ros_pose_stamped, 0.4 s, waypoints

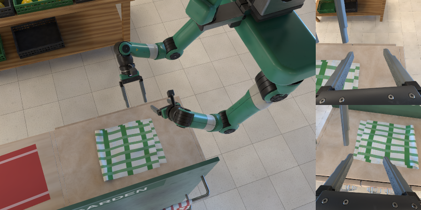R 391 -65 1258, 2 75 -66, 100 -3 0, 71. L 291 -17 1258, 3 -66 -75, -100 -5 0, 71. Base. Camera 632 514 2488, -24 -39 -89, -92 38 8
right_pose: {position: {x: 0.3908, y: -0.0654, z: 1.2584}, orientation: {x: -0.652, y: -0.636, z: -0.296, w: 0.288}}
right_gripper: {position: 0.0710}
left_pose: {position: {x: 0.2915, y: -0.0171, z: 1.2581}, orientation: {x: 0.677, y: -0.644, z: 0.258, w: 0.244}}
left_gripper: {position: 0.0710}
base: {forward: 0.0000, left: 0.0000, turn_left: 0.000}

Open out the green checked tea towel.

right_pose: {position: {x: 0.3906, y: -0.0655, z: 1.2584}, orientation: {x: -0.652, y: -0.636, z: -0.296, w: 0.288}}
left_pose: {position: {x: 0.2913, y: -0.0172, z: 1.2580}, orientation: {x: 0.677, y: -0.644, z: 0.257, w: 0.245}}
base: {forward: 0.0068, left: -0.0391, turn_left: 0.138}
